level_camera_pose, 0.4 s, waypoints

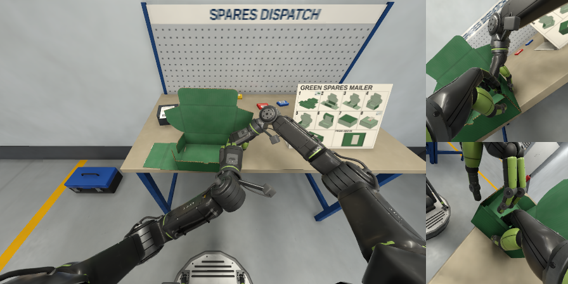R 104 496 411, -4 100 -1, -99 -4 -14, 3, tips 16 43 123, 22 62 125, 5 60 124, -12 57 121, -27 58 109. L 84 438 338, 10 85 51, -14 52 -84, 46, tips 15 -17 124, 21 -78 126, 4 -77 125, -12 -78 122, -28 -80 109. Base. Head 0 45. Camera 532, 0 71 70, 100 0 0
R526624353496600499401496486003t500500500i500500500m500500500r500500500l500500500 L521610335510585551486552416046t500500500i500500500m500500500r500500500l500500500 B500500500 E500500

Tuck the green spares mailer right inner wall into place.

R526624353497600499401496486000t497513495i499489497m500496499r500497499 L521610335510585551485552416044l500501500
